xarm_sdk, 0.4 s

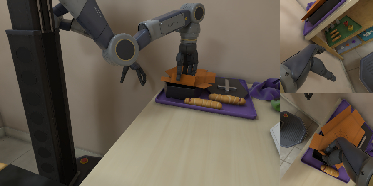R 443 26 871, -13 -58 -80, 16 79 -59, 0, tips 16 36 124, 20 50 125, 4 48 125, -12 46 121, -27 49 109. L 209 260 762, 0 0 -100, -100 9 0, 96, tips 15 12 123, 21 -106 124, 4 -106 125, -13 -107 122, -28 -104 102. Base. Camera 423 -705 1102, -16 91 -38, 98 18 2
right.set_servo_cartesian([443.4, 25.5, 871.4, -143.6, -0.4, 168.2])
right.set_gripper_position(0)
right.move_thumb(15.6, 36.4, 123.7)
right.move_index(20.1, 49.7, 125.0)
right.move_middle(4.3, 48.2, 125.1)
right.move_ring(-12.3, 46.1, 121.1)
right.move_little(-27.3, 49.3, 109.5)
left.set_servo_cartesian([208.9, 260.5, 762.3, 179.8, 0.0, -94.9])
left.set_gripper_position(850)
left.move_thumb(15.0, 12.0, 123.1)
left.move_index(21.1, -105.7, 124.2)
left.move_middle(4.0, -106.2, 125.3)
left.move_ring(-12.6, -106.9, 121.5)
left.move_little(-28.2, -104.4, 102.2)
base.move(0.0, 0.0, 0.0)

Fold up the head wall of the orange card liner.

right.set_servo_cartesian([440.0, 13.5, 871.4, -143.5, -0.4, 171.2])
right.move_thumb(16.7, 48.3, 119.7)
right.move_index(19.7, 41.9, 121.8)
right.move_middle(4.5, 44.5, 123.2)
right.move_ring(-11.7, 45.3, 120.8)
right.move_little(-27.1, 49.3, 109.5)
left.set_servo_cartesian([208.9, 260.4, 762.3, 179.8, 0.0, -94.9])
base.move(0.2, -0.1, 0.0)
